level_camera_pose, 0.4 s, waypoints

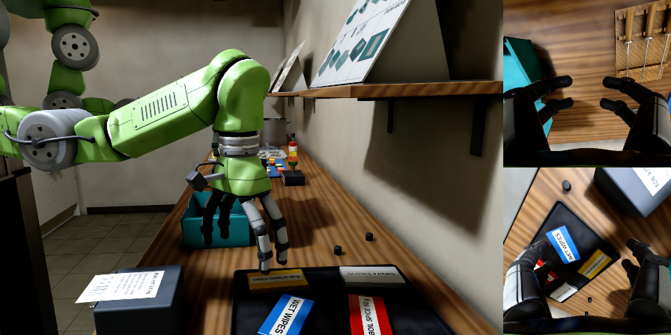R -22 234 492, -1 100 0, -70 -1 72, 115, tips 19 -65 147, 18 66 147, -18 65 147, -18 -66 147. L -96 205 1129, 0 100 0, 15 0 99, 39, tips 19 28 130, 18 -28 131, -18 -28 131, -18 27 131. Base. Camera 361, -1 21 98, 100 3 0
R494559373499600500430499572115t500500500i500500500m500500500r500500500 L476551532500600500515500599039t500500500i500500500m500500500r500500500 B500500500

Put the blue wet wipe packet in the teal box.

R508564368500600500413500549101t500507500i500490499m500489499r500511499 L476551532500600500515500599040
